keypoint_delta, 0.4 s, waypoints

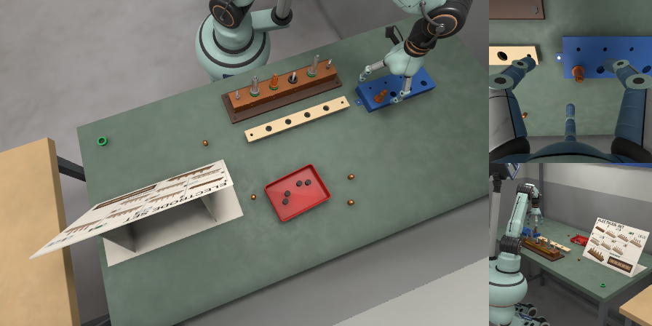R 413 647 462, 1 100 4, 99 0 -16, 111, tips 0 -66 147, 54 32 147, -54 31 147. Base. Camera 760, -2 95 30, 100 2 0

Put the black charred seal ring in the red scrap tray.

R452484512529500493469501503t500512500i484491499m516491499 B500500500
